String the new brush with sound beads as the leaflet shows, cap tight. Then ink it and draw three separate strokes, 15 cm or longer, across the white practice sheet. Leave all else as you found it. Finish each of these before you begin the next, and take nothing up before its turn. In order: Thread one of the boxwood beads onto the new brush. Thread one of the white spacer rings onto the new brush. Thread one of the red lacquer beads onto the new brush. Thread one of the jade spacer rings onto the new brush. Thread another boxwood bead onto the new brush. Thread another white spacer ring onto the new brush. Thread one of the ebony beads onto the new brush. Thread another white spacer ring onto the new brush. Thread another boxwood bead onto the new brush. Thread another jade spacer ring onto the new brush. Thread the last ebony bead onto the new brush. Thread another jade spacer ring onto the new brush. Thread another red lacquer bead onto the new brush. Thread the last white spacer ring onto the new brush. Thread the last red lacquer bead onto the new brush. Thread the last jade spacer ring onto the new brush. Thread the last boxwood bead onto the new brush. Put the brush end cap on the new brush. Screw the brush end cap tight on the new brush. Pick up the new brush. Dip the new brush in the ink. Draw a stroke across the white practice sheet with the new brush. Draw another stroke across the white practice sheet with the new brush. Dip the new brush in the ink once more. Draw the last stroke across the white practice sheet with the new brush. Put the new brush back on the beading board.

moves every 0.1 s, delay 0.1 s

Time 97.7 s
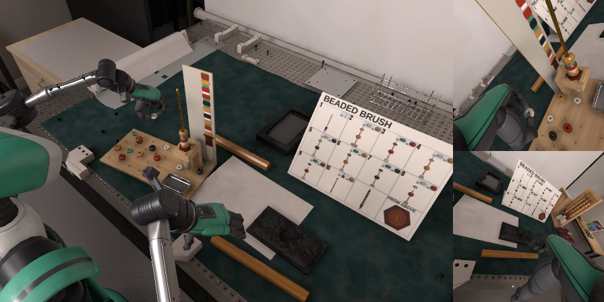C546 R492669347500600500590500544096t515488623i521606624m504606625r487607622l472604602e482656259 L441677462501600500413500450008t518470606i518438608m507455565r490459558l479459552e342660452

L507452480500494500500e521473498
L507451480500494500500
L508451480500495501500
L510449481500495500500
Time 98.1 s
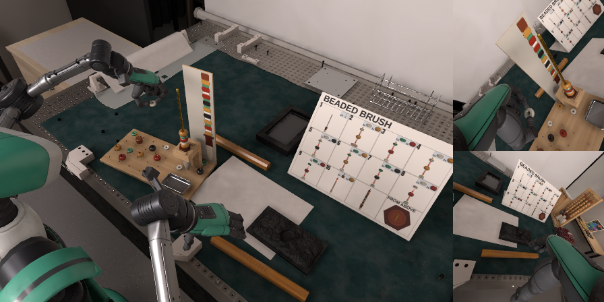C546 R492669347500600500590500544096t515488623i521606624m504606625r487607622l472604602e482657259 L445654453500600500418500443008t518470606i518438608m507455565r490459558l479459552e352649450

L510452481500494500500
L513455480500494500500
L519460479500495500500e529469482
L529475482500496500500
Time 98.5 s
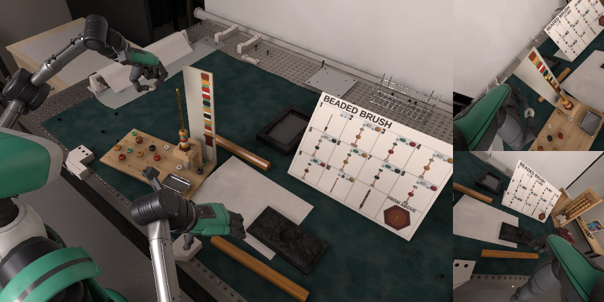C546 R492669347500600500590500544096t515488623i521606624m504606625r487607622l472604602e482657259 L450636445500600499423499436008t518470606i518438608m507455565r490459558l479459552e363636444

L536490486501497500500
L536503490
L530505493
L519504496
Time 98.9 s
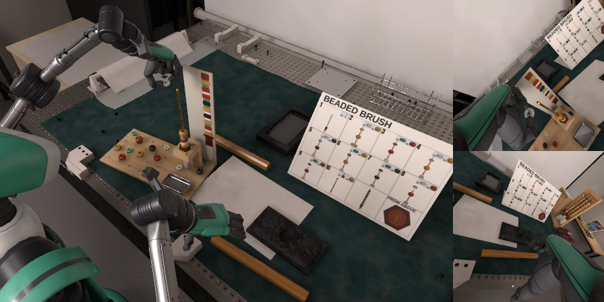C546 R492669347500600500590500544096t515488623i521606624m504606625r487607622l472604602e482656259 L464634440499600500424499434008t518470606i518438608m507455565r490459558l479459552e376632437

L510502497
L504500498500499499500
hold
hold
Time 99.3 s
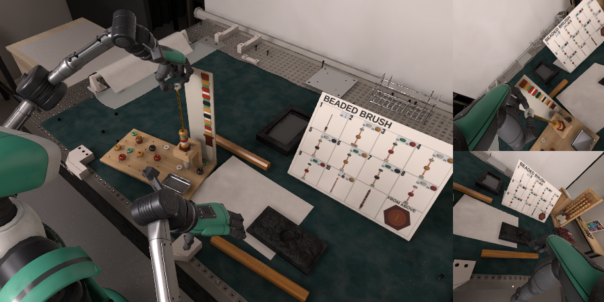C546 R492669347500600500590500544096t515488623i521606624m504606625r487607622l472604602e482656259 L467635439500600500425500434008t518470606i518438608m507455565r490459558l479459552e378632435

hold
L500501502498500502500
L500502503496500504500
L500501502496500504500
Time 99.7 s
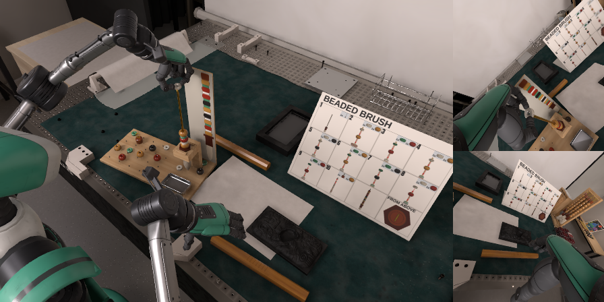C546 R492669347500600500590500544096t515488623i521606624m504606625r487607622l472604602e482656259 L467635440497600497425496434008t518470606i518438608m507455565r490459558l479459552e379632435

hold
Lt500499500i501505497r499499499
hold
hold
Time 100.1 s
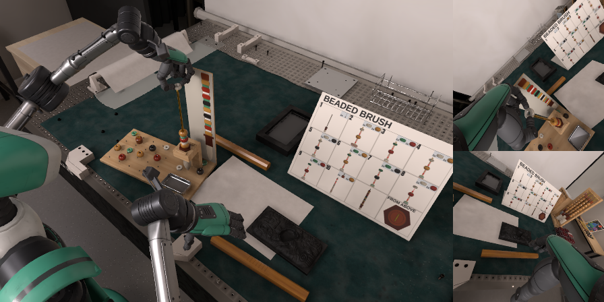C546 R492669347500600500590500544096t515488623i521606624m504606625r487607622l472604602e482656259 L467635440495600495425494434008t518470607i518438608m507455565r490458557l479459552e380632434

hold
L499501500
L498501500
L498502500
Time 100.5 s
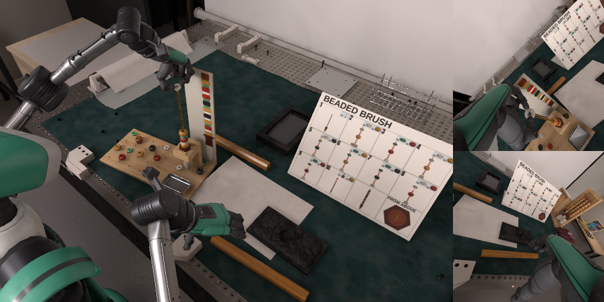C546 R492669347500600500590500544096t515488623i521606624m504606625r487607622l472604602e482656259 L467635440496600496425494434008t518470607i518439607m507455565r490458557l479459552e379632434

L499503500
L500504500t500497498
L500504501
L500504501
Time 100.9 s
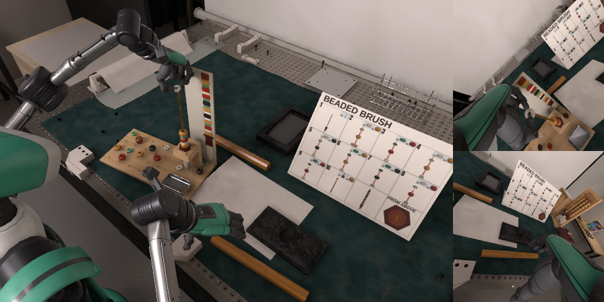C546 R492669347500600500590500544096t515488623i521606624m504606625r487607622l472604602e482656259 L467637440496600495425494434008t518470607i518439607m507455565r490458557l479459552e379633435

L500503500
L500503500
L500503500
L499503501
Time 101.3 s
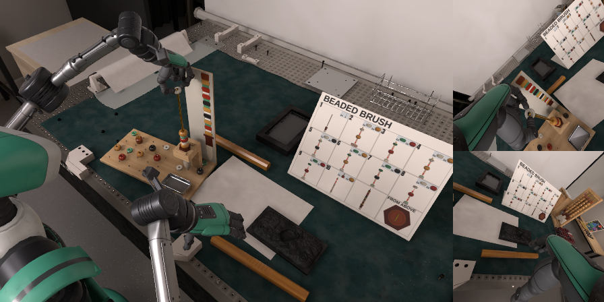C546 R492669347500600500590500544096t515488623i521606624m504606625r487607622l472604602e482656259 L467639440496600496425494434008t518470607i518439607m507455565r490458557l479459552e379634436

L499501500
hold
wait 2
Lt500498499i500503499
Lt500500502i499499505
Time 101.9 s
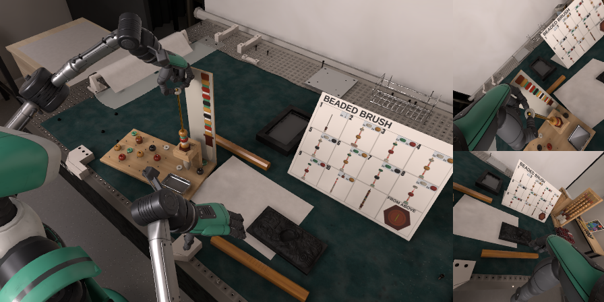C546 R492669347500600500590500544096t515488623i521606624m504606625r487607622l472604602e482656259 L467639440496600495425494434008t518470607i518439607m507455565r490458557l479459552e378634436

Lt500510512i497485516m500501503r500500501
Lt499527517i496466517m500500506r500501504l500500502
Lt498536512i499461508m500501508l500500503
Lt500528504m500500506r500501507l500501503
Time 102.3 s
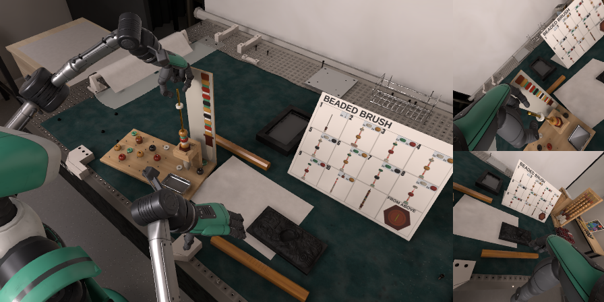C546 R492669347500600500590500544096t515488623i521606624m504606625r487607622l472604602e482656259 L467639440496600495425494434039t518489623i514413626m507456569r490459560l478459554e378634436

Lt498517499m500500504l501502504
Li500496500
Li500499500r500500502l501501503
Li500499500l500500502
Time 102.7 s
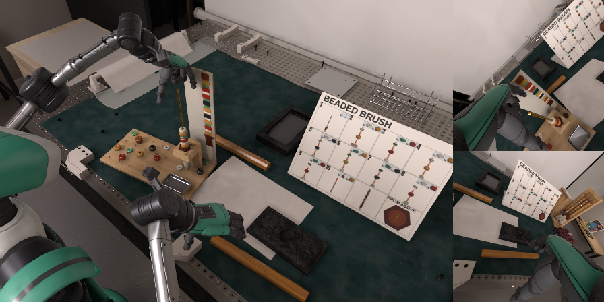C546 R492669347500600500590500544096t515488623i521606624m504606625r487607622l472604602e482656259 L467639440496600495425494434071t516512623i515395624m507456574r490460566l479461559e378634436

hold
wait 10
L496499504t500492501i500510502
L492498510t500486501i500515502
L485497517t500485501i500516501
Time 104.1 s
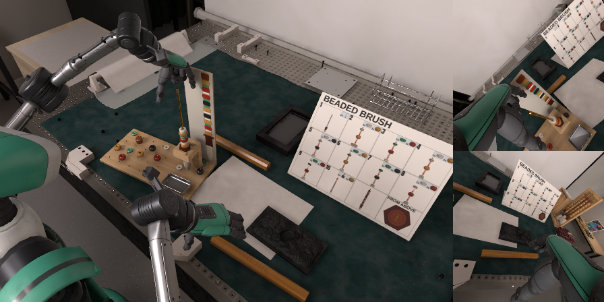C546 R492669347500600500590500544096t515488623i521606624m504606625r487607622l472604602e482656259 L465638443495600496425494434055t516501624i515407625m507456574r490460566l479461560e377634437

L479498522t499487500i499512500e480503511
L473509525500497500500t499487500i499512500e472508516
L469522525501494499500t500486500i500512500
L472536520501492500500t500488500i500512500
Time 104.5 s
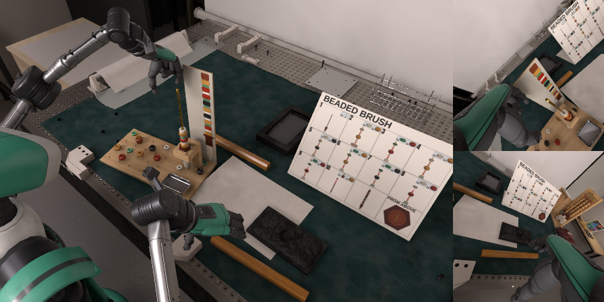C546 R492669347500600500590500544096t515488623i521606624m504606625r487607622l472604602e482656259 L453644453497600496429495430031t515485624i515422625m507456574r490460566l479461560e367638443

L477542515501492500500t500498500i500502500r500500499
L480547512501492500500t501494499i501506499m500500497r500500497l500499498
L481548512501492499500t500499500i500502500m499500500r500501500l501500500
L482548511501492500500t500497500r500500501l500500501e473522508
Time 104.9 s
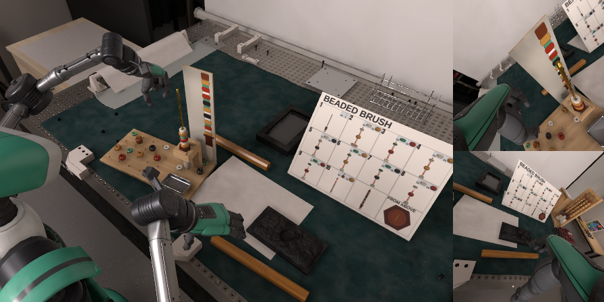C546 R492669347500600500590500544096t515488623i521606624m504606625r487607622l472604602e482656259 L446661458498600497436497423023t515480624i515428625m506456573r490460565l479461558e355649449

L482548510501492500500t500498500i500503500m500500501r500500501l500500501e474519506
L481548510501492500500t500499500i500501500e474519504
L480548510500492499500t500498500i500503500
L480547511501492499500t499500500i500499500
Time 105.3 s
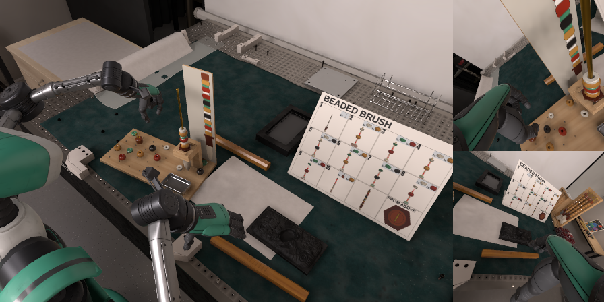C546 R492669347500600500590500544096t515488623i521606624m504606625r487607622l472604602e482656259 L439681462499600499446498416021t515479624i515429625m506456574r490460566l479461559e344657451

L481549511501492500500
L485547510501492500500
L490545508501493499500
L495540504e493511499
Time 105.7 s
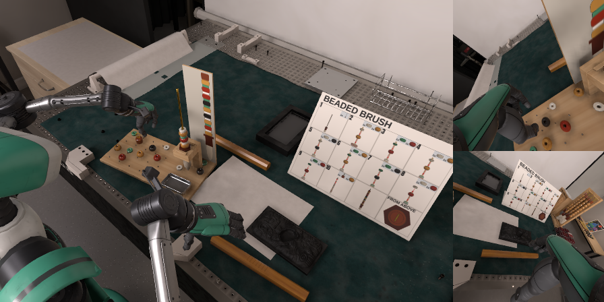C546 R492669347500600500590500544096t515488623i521606624m504606625r487607622l472604602e482656259 L432701466500600500455500410022t515479624i515428625m506456574r490460566l479461559e336666451

L499533500500499500500t501500500
L500523499
L500515499
L500507499
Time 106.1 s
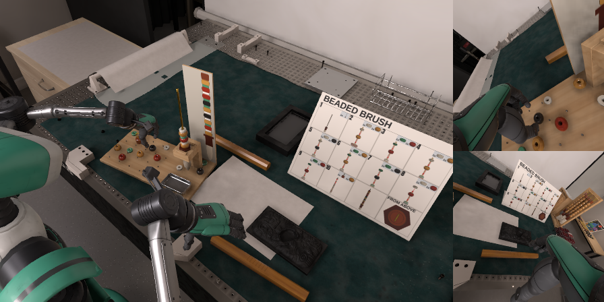C546 R492669347500600500590500544096t515488623i521606624m504606625r487607622l472604602e482657259 L432712466500600500456500410022t515479624i515428625m506456574r490460566l479461559e335669451

hold
L500500500
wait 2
L499505500
L499510499
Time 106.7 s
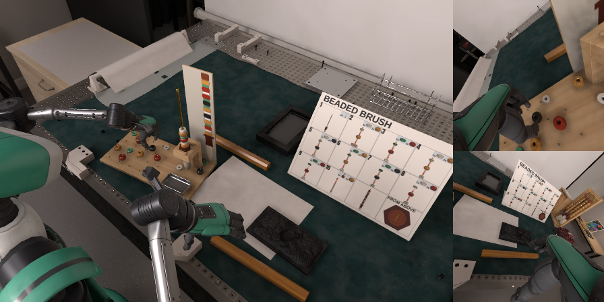C546 R492669347500600500590500544096t515488623i521606624m504606625r487607622l472604602e482657259 L432713466500600500456500410022t515479624i515428625m506456574r490460566l479461559e335669451

L499513499
L499511499
L499508500
L499506500
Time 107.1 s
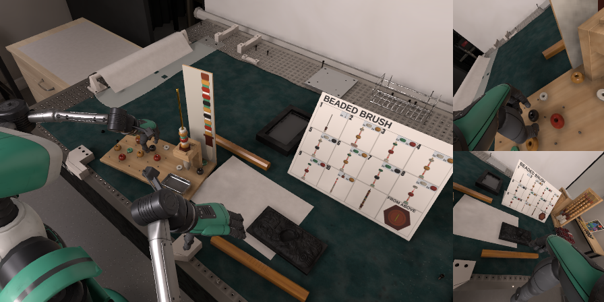C546 R492669347500600500590500544096t515488623i521606624m504606625r487607622l472604602e482657259 L432718466500600500456500410022t515479624i515428625m506456574r490460566l479461559e335671451

hold
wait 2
Lt500498500i500502500
Lt500496500i500504500
Lt500496500i500504500
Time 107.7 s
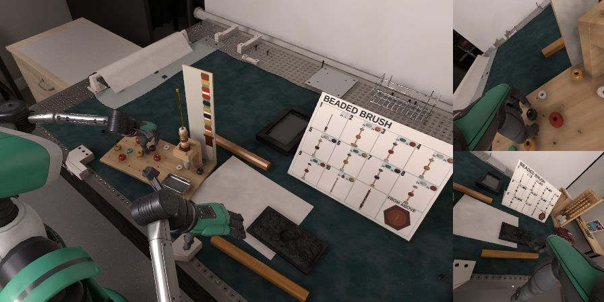C546 R492669347500600500590500544096t515488623i521606624m504606625r487607622l472604602e482657259 L432719466500600500456500410020t515478624i515429625m506456574r490460566l479461559e335671451

Lt500496500i500504500
Lt500497500i500504500
Lt500497500i500504500
Lt500497500i500505500
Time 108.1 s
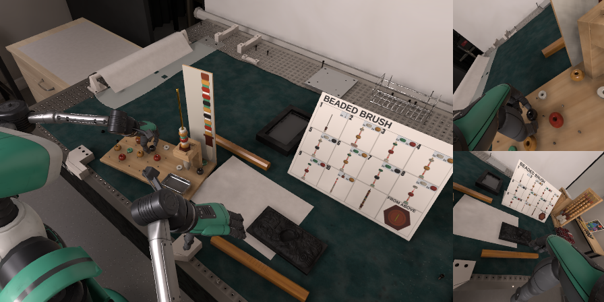C546 R492669347500600500590500544096t515488623i521606624m504606625r487607622l472604602e482657259 L432719466500600500456500410013t516473624i516434626m506456574r490460566l479461559e335671451

Lt500499500i500502500
Lt500495499i501506498m500500499r500500499l500500499
Lt500490498i501510497m500500497r500500497l501500497
Lt500489497i501510497
Lt501488497i501510497m500500497r500500497l501499497
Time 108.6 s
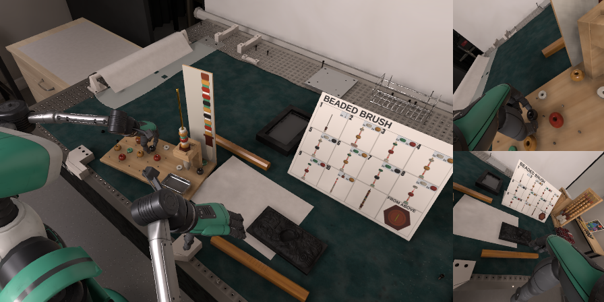C546 R492669347500600500590500544096t515488623i521606624m504606625r487607622l472604602e482657259 L432719466500600500456500410012t515473624i516436625m506456572r490460564l479461558e335671451

Lt501488497i501511497m500500497r500500497
Lm500500497l500500498
Lm500500497r500500497l500500498
hold
